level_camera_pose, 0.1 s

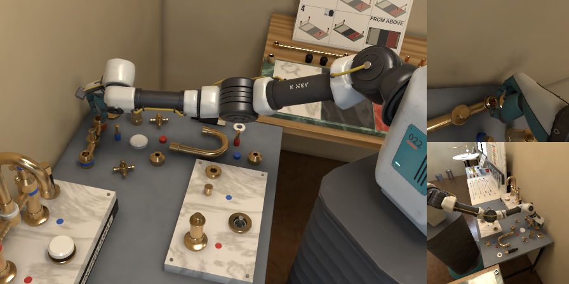R -261 882 1025, -1 100 1, -66 -2 75, 18, tips 15 24 124, 15 69 125, 7 43 74, -10 40 66, -21 39 60. Base. Camera 938, 6 69 73, 100 -8 0
R435720506499600501434498575018t500500500i500500500m500500500r500500500l500500500 B500500500

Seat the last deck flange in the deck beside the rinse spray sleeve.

R435718507499600501434498575010t500503499i500497499m499500500r499500500l500499500
